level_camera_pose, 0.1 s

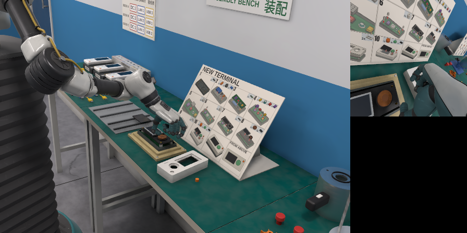R 4 555 1065, 0 100 0, 98 0 -20, 35, tips 16 13 111, 15 83 115, 6 44 74, -10 41 65, -21 39 59. Base. Camera 625, 2 41 91, 100 -5 0
R501639516500600500598500480035t500500500i500500500m500500500r500500500l500500500 B500500500

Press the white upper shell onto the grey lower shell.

R509640502500600500583500444047t500488511i500510509r500499501l499500499
